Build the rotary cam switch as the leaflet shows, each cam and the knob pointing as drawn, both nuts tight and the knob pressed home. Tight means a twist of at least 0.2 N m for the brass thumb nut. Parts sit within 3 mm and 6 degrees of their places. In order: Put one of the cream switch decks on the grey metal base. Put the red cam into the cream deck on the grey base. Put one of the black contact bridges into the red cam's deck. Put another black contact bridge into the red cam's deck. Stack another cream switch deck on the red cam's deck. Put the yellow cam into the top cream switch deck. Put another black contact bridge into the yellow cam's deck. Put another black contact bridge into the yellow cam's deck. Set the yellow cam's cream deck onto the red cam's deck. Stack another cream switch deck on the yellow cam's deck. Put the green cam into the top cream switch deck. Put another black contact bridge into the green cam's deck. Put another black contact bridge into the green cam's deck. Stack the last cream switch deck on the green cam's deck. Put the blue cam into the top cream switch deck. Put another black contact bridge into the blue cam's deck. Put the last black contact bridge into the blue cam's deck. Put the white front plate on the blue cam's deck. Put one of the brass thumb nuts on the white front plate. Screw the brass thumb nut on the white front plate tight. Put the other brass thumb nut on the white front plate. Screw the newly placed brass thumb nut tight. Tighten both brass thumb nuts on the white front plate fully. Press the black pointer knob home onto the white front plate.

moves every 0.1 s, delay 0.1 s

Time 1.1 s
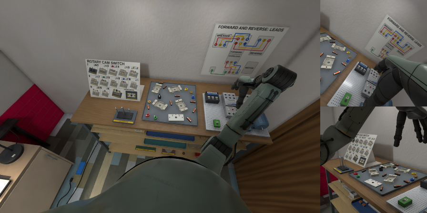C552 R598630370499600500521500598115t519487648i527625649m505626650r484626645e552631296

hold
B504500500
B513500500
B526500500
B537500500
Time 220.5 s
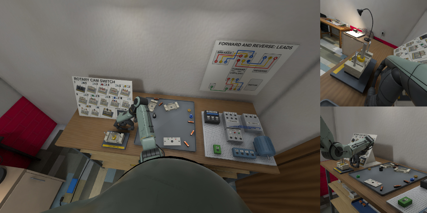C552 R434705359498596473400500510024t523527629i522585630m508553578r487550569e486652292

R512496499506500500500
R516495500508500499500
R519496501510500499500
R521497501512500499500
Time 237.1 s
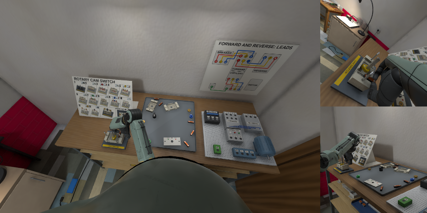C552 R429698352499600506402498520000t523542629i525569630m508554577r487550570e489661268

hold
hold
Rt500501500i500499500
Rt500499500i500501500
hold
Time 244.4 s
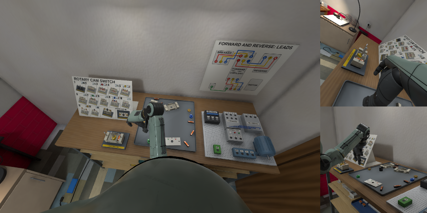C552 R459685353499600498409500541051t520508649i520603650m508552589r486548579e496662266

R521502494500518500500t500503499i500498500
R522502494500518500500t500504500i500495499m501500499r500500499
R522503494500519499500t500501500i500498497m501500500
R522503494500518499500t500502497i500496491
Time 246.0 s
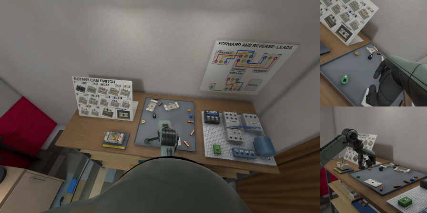C552 R500689342498600500505500600011t522535629i523578630m508552589r486548579e496663230

R522503494500518499500t500501500r500500501
R522502494500518500500t500504500m500500501r500500501
R521502494500519500500
R521503494500519499500t500501499i500497499m501500500r500500499
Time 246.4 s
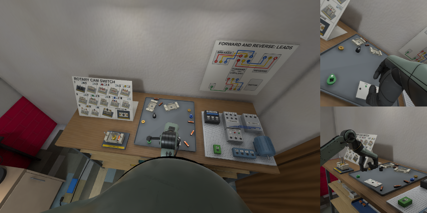C552 R509690339498600500529500596011t522535629i524576630m508552589r486548580e496663228

R521503494499518499500t501503498i501494498m500500497r500500497
R521502494499518499500t500501500i500500501m499500500r501500500
R521502494500519499500t500502500i500499500m499500500r500500501
R522502494500519499500t500500501i500503501m500500502
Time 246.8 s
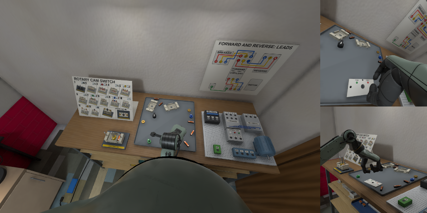C552 R520691336498600501559500581006t522538628i524573630m508552588r487548579e495663228

R522503494499518499500i500502500
R521503495499518500500
R520502495500518500500
R519502495500516499500
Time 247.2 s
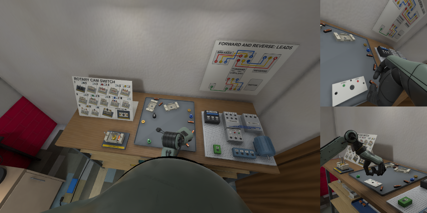C552 R529692333498600501577501564007t522538628i524575630m508552590r486548580e495663230

R517505495499514499500
R514508495499512499500
R512511496500509499500
R511514497500508500500
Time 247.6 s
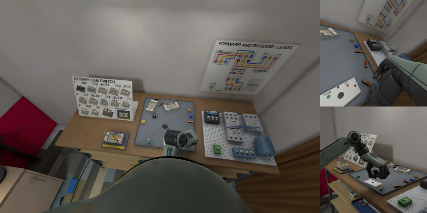C552 R537695330499600501590500544007t522538628i524575630m508552590r486548580e495664233

R510516498500508500500
R509517498500508499500
R507514498500506499500
R505510499500504500500
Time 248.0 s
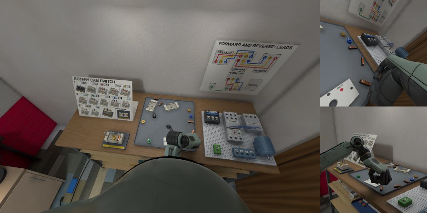C552 R541701329499600501594500534007t522538628i524575630m508552590r486548580e495664233

R502505499
hold
R500500500
hold
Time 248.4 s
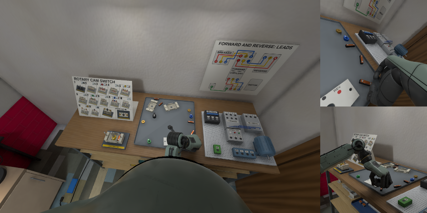C552 R542704329499600501595500530007t522538628i524575630m508552590r486548580e495664234

Rt500501500i500498500
R500502500500499500500m500500499r500500499
R500505500500497500500t500504499i500497499m500500496r500500497
R500506500500495500500t500499500i500499500m500501500r500500501
R500507501500494500500t500502499i500498499m500500499r500500499
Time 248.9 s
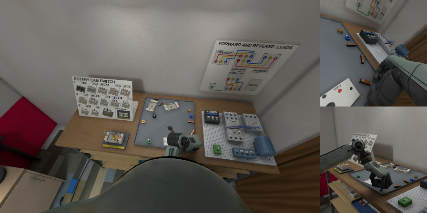C552 R542705329499600501594500533004t523540628i524573630m508552587r486548578e495664233

R500507500500495499500t500499501i500501501m500500502r500500502
R500507500500496499500
R500506500
R500505500m500500501
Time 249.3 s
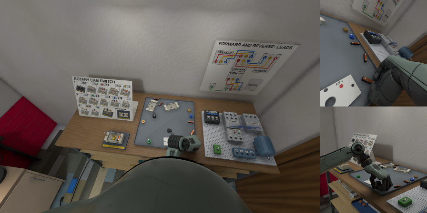C552 R542708329500600501592500540005t523539629i524574631m508552589r487548580e494663231

R500504500
R499504500
R499503499t499499500
hold
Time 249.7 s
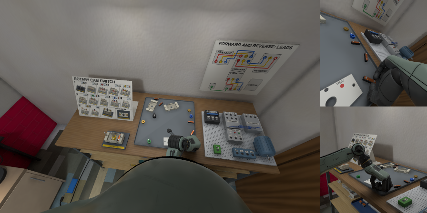C552 R542710330500600501592500540004t523540628i524574631m508552590r486548580e494663231

Rt499501500i500498500
Rt499504501i500495500
hold
Rt499504500i501495500
Rt499500499i500499499
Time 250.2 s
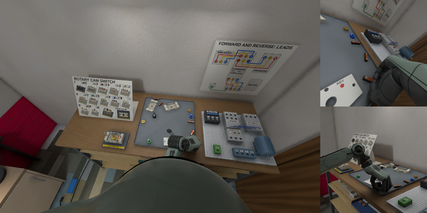C552 R542710330500600501592500540000t523543629i524571631m508552590r486548580e494663231

Rt500502498i501497498m500500497r500500497
Rm500499496r500500496
Rt500502499i501496499
Rm500500496r500500496
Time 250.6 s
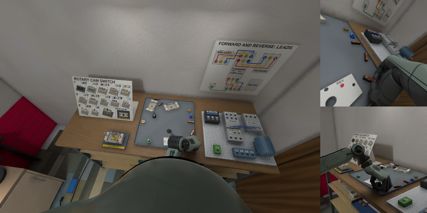C552 R542710330500600501592500540000t523543628i525571630m508552587r486548577e494663231

hold
Rm500500496r500500497
Rm500500496r500501497
R500498499
